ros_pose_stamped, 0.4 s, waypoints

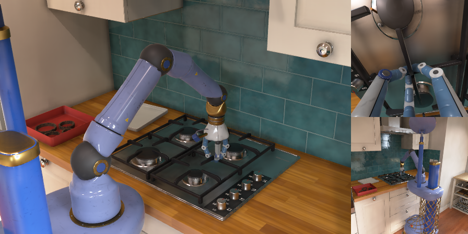R 571 -56 33, 1 1 -100, 71 70 1, 6, tips 0 -6 145, 12 6 146, -13 6 146. Base. Camera -610 -919 882, 68 60 -42, 65 -76 -3
pose: {position: {x: 0.5706, y: -0.0560, z: 0.0332}, orientation: {x: 0.384, y: 0.923, z: 0.005, w: 0.003}}
gripper: {position: 0.0064}
thumb: {thumb_x: 0.0000, thumb_y: -0.0055, thumb_z: 0.1450}
index: {index_x: 0.0122, index_y: 0.0062, index_z: 0.1462}
middle: {middle_x: -0.0129, middle_y: 0.0064, middle_z: 0.1462}
base: {forward: 0.0000, left: 0.0000, turn_left: 0.000}

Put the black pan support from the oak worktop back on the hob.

pose: {position: {x: 0.5700, y: -0.0556, z: 0.0335}, orientation: {x: 0.385, y: 0.923, z: 0.000, w: 0.001}}
gripper: {position: 0.0066}
thumb: {thumb_x: 0.0000, thumb_y: -0.0066, thumb_z: 0.1451}
index: {index_x: 0.0129, index_y: 0.0073, index_z: 0.1463}
middle: {middle_x: -0.0137, middle_y: 0.0075, middle_z: 0.1464}
